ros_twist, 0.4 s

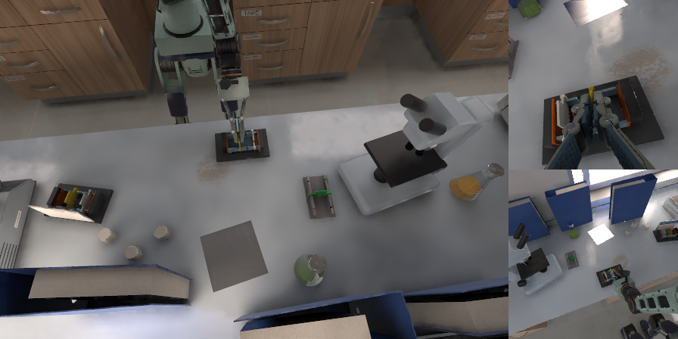R 493 162 60, 74 1 -67, 0 -100 -1, 3. Base. Camera 996 169 831, -44 4 -90, 11 99 -1

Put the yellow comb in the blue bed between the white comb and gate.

twist: {linear: {x: -0.001, y: -0.001, z: 0.004}, angular: {x: -0.01, y: -0.07, z: 0.00}}
gripper: {position: 0.000}
cmd_vel: {linear: {x: 0.000, y: 0.000}, angular: {z: 0.000}}
